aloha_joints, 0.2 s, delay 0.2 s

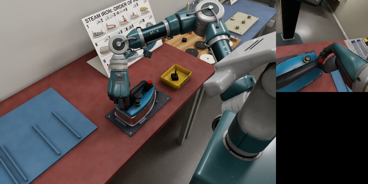R joints 120 44 -121 101 -33 72 94, 437 -87 105, 0 0 -100, -57 82 -1, 10, tips 16 32 124, 23 56 124, 6 57 125, -10 43 55, -22 42 51. Torso joints 562. Base. Camera 113 308 707, 38 -57 -72, -83 -56 0
[2.095, 0.762, -2.104, 1.767, -0.577, 1.249, 1.648, 0.10, 0.016, 0.032, 0.124, 0.023, 0.056, 0.124, 0.006, 0.057, 0.125, -0.010, 0.043, 0.055, -0.022, 0.042, 0.051, 0.562, 0.000, 0.000, 0.000]

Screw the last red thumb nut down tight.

[2.096, 0.763, -2.104, 1.767, -0.579, 1.248, 1.648, 0.12, 0.016, 0.031, 0.124, 0.023, 0.058, 0.125, 0.007, 0.058, 0.126, -0.010, 0.043, 0.055, -0.022, 0.042, 0.051, 0.562, 0.000, 0.000, 0.000]
